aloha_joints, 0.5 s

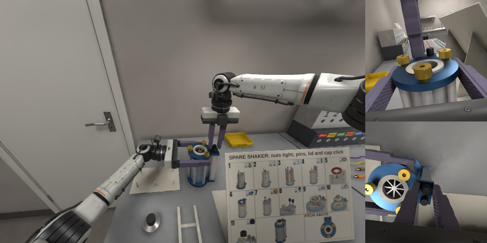R joints 112 22 -112 67 -66 86 -137, 565 -157 195, 0 0 -100, -3 -100 0, 26. L joints 47 7 -38 55 -61 66 -87, 555 -115 164, -3 -100 0, -100 3 0, 100. Torso joints 401. Base. Camera 161 -4 536, 87 -4 -48, -4 -100 0
[0.827, 0.116, -0.665, 0.964, -1.056, 1.150, -1.512, 0.78, 1.951, 0.378, -1.955, 1.177, -1.158, 1.501, -2.397, 0.20, 0.401, 0.000, 0.000, 0.000]

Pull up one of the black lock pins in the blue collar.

[0.827, 0.116, -0.665, 0.964, -1.056, 1.150, -1.512, 0.71, 1.951, 0.378, -1.955, 1.177, -1.158, 1.501, -2.397, 0.06, 0.401, 0.000, 0.000, 0.000]
